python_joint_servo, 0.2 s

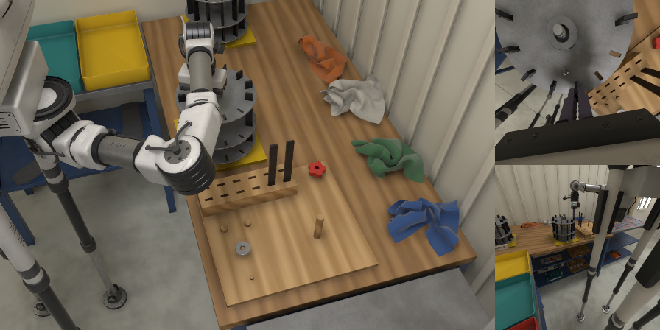R joints 37 102 -78 127 -73 92 18, 566 176 1052, 0 0 -100, 96 -29 0, 5. Torso joints 686. Base. Camera 615 -806 1987, 4 64 -77, 100 -7 0
arm.servo_j([0.649, 1.785, -1.353, 2.211, -1.270, 1.612, 0.315])
arm.gripper.move(0.005)
torso.move(0.686)
base.move(0.000, 0.000, 0.000)

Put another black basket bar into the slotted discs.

arm.servo_j([0.649, 1.769, -1.387, 2.224, -1.304, 1.592, 0.320])
arm.gripper.move(0.000)
